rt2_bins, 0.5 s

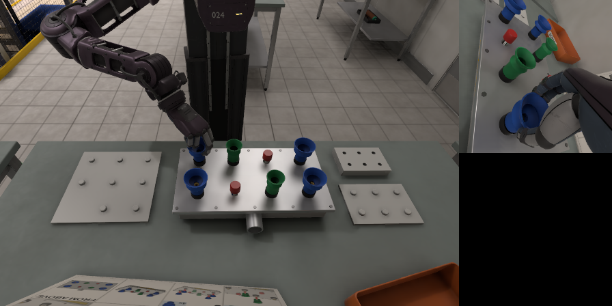R 468 -140 119, 8 0 -100, 70 72 6, 34, tips 13 16 104, 21 63 105, 5 63 106, -8 36 47, -18 36 43. Base. Camera 914 -160 583, -65 15 -74, 19 98 3

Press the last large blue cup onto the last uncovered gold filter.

0 127 128 116 128 128 128 193 128 131 127 127 127 127 127 126 127 128 128 128 128 128 128 128 128 128
